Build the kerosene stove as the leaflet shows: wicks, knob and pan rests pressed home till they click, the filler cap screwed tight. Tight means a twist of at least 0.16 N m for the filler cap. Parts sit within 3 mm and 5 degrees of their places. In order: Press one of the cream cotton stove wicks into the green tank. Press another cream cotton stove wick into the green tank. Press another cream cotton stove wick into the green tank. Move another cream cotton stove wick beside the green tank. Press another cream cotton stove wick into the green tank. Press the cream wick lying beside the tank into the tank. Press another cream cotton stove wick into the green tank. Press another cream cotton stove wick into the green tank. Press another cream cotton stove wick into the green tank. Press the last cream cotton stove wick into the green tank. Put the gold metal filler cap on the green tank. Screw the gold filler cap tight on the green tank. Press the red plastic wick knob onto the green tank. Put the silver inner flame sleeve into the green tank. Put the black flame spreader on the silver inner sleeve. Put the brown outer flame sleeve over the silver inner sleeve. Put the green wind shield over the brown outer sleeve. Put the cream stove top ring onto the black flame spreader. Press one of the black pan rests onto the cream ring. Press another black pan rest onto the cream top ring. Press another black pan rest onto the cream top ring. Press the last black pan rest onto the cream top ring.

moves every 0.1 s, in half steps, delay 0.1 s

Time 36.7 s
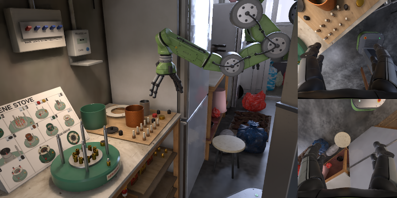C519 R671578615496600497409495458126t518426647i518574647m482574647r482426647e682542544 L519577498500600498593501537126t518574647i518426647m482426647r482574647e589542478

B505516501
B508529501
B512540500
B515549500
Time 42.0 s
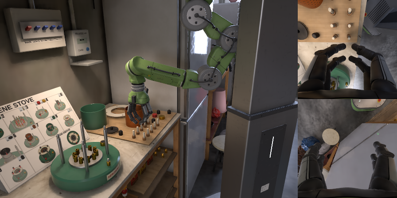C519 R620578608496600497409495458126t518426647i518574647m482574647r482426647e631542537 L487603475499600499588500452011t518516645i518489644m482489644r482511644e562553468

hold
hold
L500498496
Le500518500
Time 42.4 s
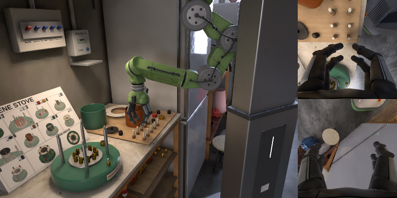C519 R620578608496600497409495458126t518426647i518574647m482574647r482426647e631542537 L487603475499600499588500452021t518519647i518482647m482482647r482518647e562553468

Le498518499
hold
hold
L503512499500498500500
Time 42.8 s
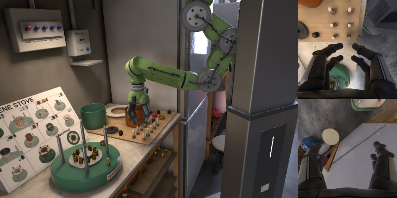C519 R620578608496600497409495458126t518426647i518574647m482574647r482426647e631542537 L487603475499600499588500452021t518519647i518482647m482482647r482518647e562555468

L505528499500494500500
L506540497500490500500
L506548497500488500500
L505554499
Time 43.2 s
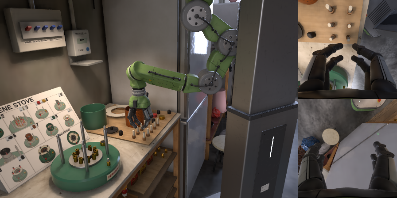C519 R620578608496600497409495458126t518426647i518574647m482574647r482426647e631542537 L488611475500600498591500458021t518519647i518481647m482481647r482519647e564558468

L505552499501496503500
L503542499
L501528498500498500500
L499512497
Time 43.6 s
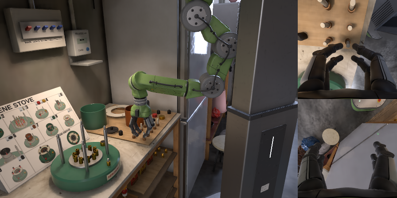C519 R620578608496600497409495458126t518426647i518574647m482574647r482426647e631542537 L489620475499600498591500460021t518519647i518481647m482481647r482519647e565561468

hold
hold
L502502497
L504506498
hold
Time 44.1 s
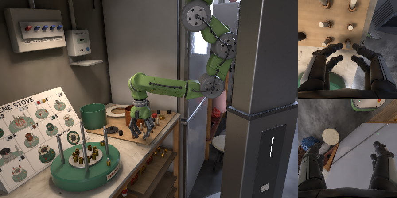C519 R620578608496600497409495458126t518426647i518574647m482574647r482426647e631542537 L489621474499600498592500460021t518519647i518481647m482481647r482519647e565562468

hold
hold
Lt500495500i500505500m500505500r500495500
hold
Lt500495500i500505500m500505500r500495500
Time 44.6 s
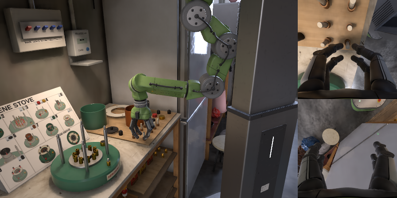C519 R620578608496600497409495458126t518426647i518574647m482574647r482426647e631542537 L489622475499600498592500460015t518515647i518485647m482485647r482515647e565562468

Lt500495500i500505500m500505500r500495500
Lt500495500i500505500m500505500r500495500
Lt500495500i500505500m500505500r500495500
Lt500500499i500500499m500505500r500495500
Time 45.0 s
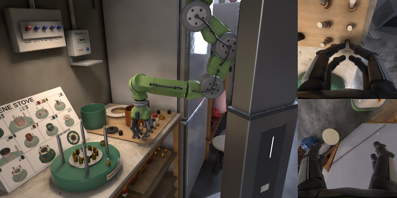C519 R620578608496600497409495458126t518426647i518574647m482574647r482426647e631542537 L489622475499600498592500460007t518511647i518488647m482490647r482510647e565562468

Lt500501499i500500499m500505500r500495500
Lt500493497i500509496m500506497r500494497
L499500497t500484494i500522491m500518490r500482490
Lt500476488i500533482m500529481r500471481
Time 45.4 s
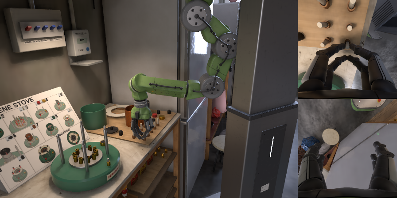C519 R620578608496600497409495458126t518426647i518574647m482574647r482426647e631542537 L489622474499600498592500460005t518510646i518489646m482494646r482506646e565562468

Lt500475486i500536478m500531479r500469479
Lm500530480r500470480
L501494498
L501484498
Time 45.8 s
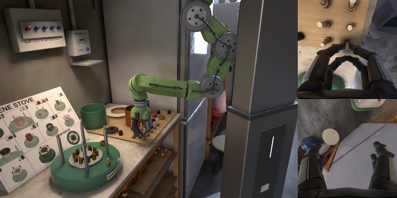C519 R620578608496600497409495458126t518426647i518574647m482574647r482426647e631542537 L489621474499600498592500460003t518509646i518490646m482495645r482505645e565562468

L501476498
L501474498
L501480498
hold
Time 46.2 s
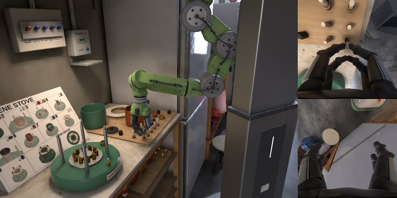C519 R620578608496600497409495458126t518426647i518574647m482574647r482426647e631542537 L489616474499600498592500460003t518509646i518490646m482495645r482505645e565560468

hold
hold
L499480497
L498458496
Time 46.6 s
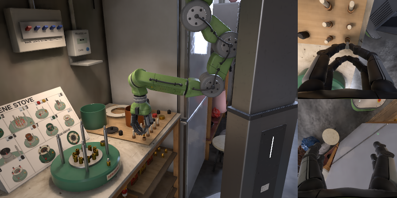C519 R620578608496600497409495458126t518426647i518574647m482574647r482426647e631542537 L489615474499600498592500460003t518509646i518490646m482495645r482505645e565560468

L485442487
L470436476500498500500
L455440465500496500500
L445448459500496500500
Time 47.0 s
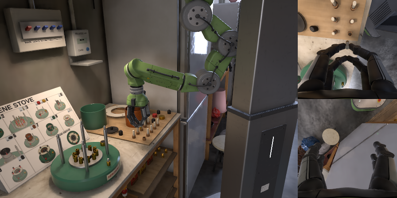C519 R620578608496600497409495458126t518426647i518574647m482574647r482426647e631542537 L483602470499600498592500461003t518509646i518490646m482495645r482505645e558556469

L440452456500496500500
L442456456500496500500e435470497
L455466465500496500500
L472478477
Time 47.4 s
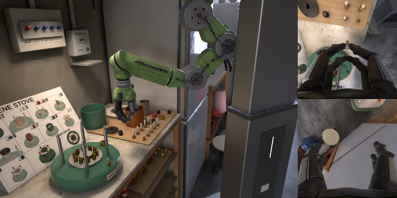C519 R620578608496600497409495458126t518426647i518574647m482574647r482426647e631542537 L471593462499600499593500464003t518509646i518490646m482495645r482505645e544551469

L488488489
hold
hold
hold
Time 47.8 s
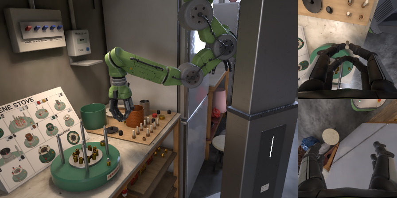C519 R620578608496600497409495458126t518426647i518574647m482574647r482426647e631542537 L469592460499600499593500464003t518509646i518490646m482495645r482505645e542550469

hold
L489500487500498500500
L474500476
L457498466500498500500
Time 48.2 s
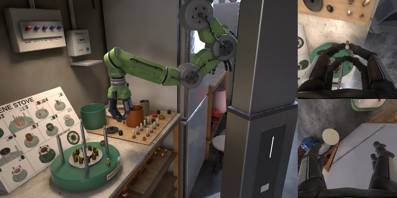C519 R620578608496600497409495458126t518426647i518574647m482574647r482426647e631542537 L467592458499600499594500465003t518509646i518490646m482495645r482505645e539550468

L446498458
L438496448499498502500
L432496445499496502500
L431496444
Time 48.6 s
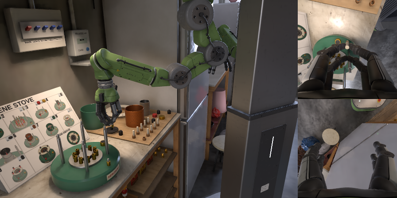C519 R620578608496600497409495458126t518426647i518574647m482574647r482426647e631542537 L454592448500600498594500467003t518509646i518490646m482495645r482505645e525549464

L430494446499496502500
L431496447
L435504449499498502500
L454524464501498503500
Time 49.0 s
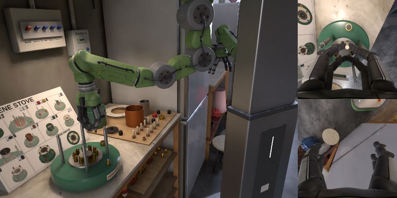C519 R620578608496600497409495458126t518426647i518574647m482574647r482426647e631542537 L440591438500600498595499468003t518509646i518490646m482495645r482505645e513547459

L477540480
L493540492
L501526498
L504512500
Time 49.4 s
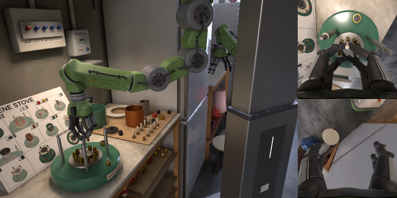C519 R620578608496600497409495458126t518426647i518574647m482574647r482426647e631542537 L435599435500600499595500469003t518509646i518490646m482495645r482505645e507549456

hold
hold
hold
L503500499
hold
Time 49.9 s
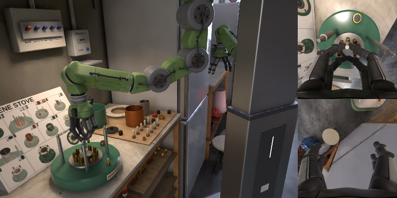C519 R620578608496600497409495458126t518426647i518574647m482574647r482426647e631542537 L435600435499600499595500469003t518509646i518490646m482495645r482505645e507549457

hold
L504498500
hold
hold
hold
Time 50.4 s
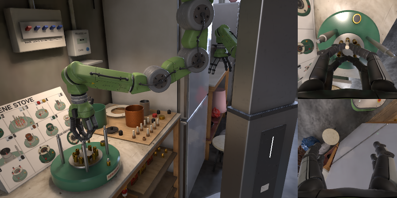C519 R620578608496600497409495458126t518426647i518574647m482574647r482426647e631542537 L435600435499600499595500469003t518509646i518490646m482495645r482505645e507550457

L502502497
L503508495
L505510496
L505510496
L504506498
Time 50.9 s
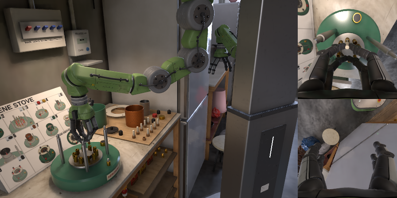C519 R620578608496600497409495458126t518426647i518574647m482574647r482426647e631542537 L435602434499600499595500469003t518509646i518490646m482495645r482505645e508551457

hold
hold
hold
L503500499
L500502500
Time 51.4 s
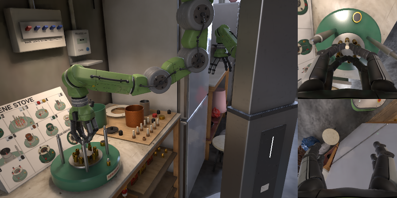C519 R620578608496600497409495458126t518426647i518574647m482574647r482426647e631542537 L435603434499600499595500469003t518509646i518490646m482495645r482505645e508551457

L500504500
L503506499
L503506499
L504508498
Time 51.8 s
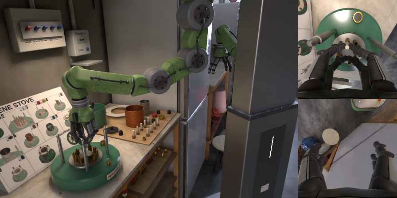C519 R620578608496600497409495458126t518426647i518574647m482574647r482426647e631542537 L435605434499600499595500469003t518509646i518490646m482495645r482505645e508551457

L504508498
L503508499
L501508498
L503508499
